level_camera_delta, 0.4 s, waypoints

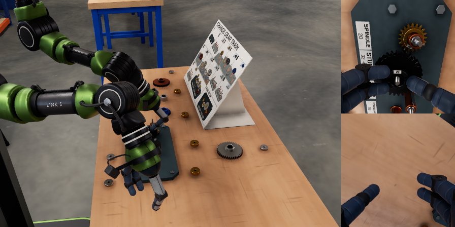R -69 568 550, 0 100 0, -67 0 74, 52, tips 0 -35 145, 12 34 147, -12 34 147. L -89 635 901, -1 100 -1, 100 1 5, 20, tips 0 19 129, 12 -18 131, -12 -18 130. Base. Camera 698, -1 53 85, 100 2 0

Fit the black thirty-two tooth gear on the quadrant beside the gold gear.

R500500500500500500501t500500500i500500500m500500500 L499506499500497500485t500492497i500508496m500507496 B500500500
